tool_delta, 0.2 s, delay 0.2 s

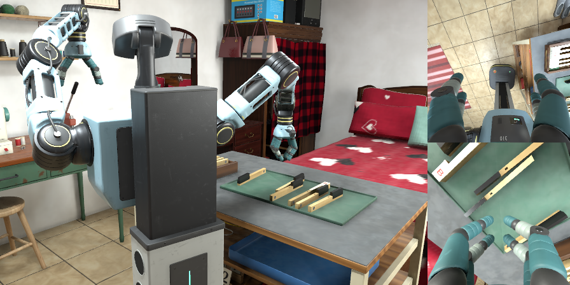R 286 401 1478, 1 100 1, -98 1 -22, 15, tips 19 -16 132, 19 16 131, -19 15 131, -19 -16 131. L -463 91 1314, 0 100 0, 83 0 56, 112, tips 19 66 131, 19 -66 131, -19 -66 131, -19 66 131. Base. Camera 520, 0 23 97, 100 0 0

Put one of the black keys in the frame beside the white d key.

R548466509500501539501t500499500i500500500m500500500r500500500 L500500500 B500500500
